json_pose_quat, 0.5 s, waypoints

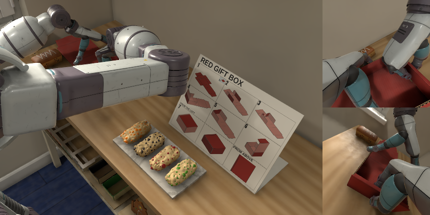R 641 177 36, -2 -7 -100, 24 97 -8, 6, tips 22 32 152, 30 58 153, 6 59 153. L 667 281 62, -8 -16 -98, -96 26 3, 119, tips 23 38 137, 30 -153 137, 6 -153 138. Base. Camera -120 -759 938, 56 46 -68, 64 -77 0
{"right": {"position": [0.641, 0.177, 0.036], "rotation": [0.004, -0.123, -0.992, 0.037], "gripper": 0.006, "thumb": [0.022, 0.032, 0.152], "index": [0.030, 0.058, 0.153], "middle": [0.006, 0.059, 0.153]}, "left": {"position": [0.667, 0.281, 0.062], "rotation": [0.079, 0.607, -0.790, 0.039], "gripper": 0.119, "thumb": [0.023, 0.038, 0.137], "index": [0.030, -0.153, 0.137], "middle": [0.006, -0.153, 0.138]}, "base": [0.000, 0.000, 0.000]}

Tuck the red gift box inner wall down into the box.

{"right": {"position": [0.640, 0.173, 0.036], "rotation": [0.003, -0.123, -0.992, 0.000], "gripper": 0.020, "thumb": [0.022, 0.026, 0.152], "index": [0.030, 0.070, 0.153], "middle": [0.006, 0.071, 0.153]}, "left": {"position": [0.668, 0.281, 0.061], "rotation": [0.077, 0.607, -0.790, 0.042], "thumb": [0.021, 0.036, 0.138], "index": [0.030, -0.151, 0.138], "middle": [0.006, -0.152, 0.138]}}
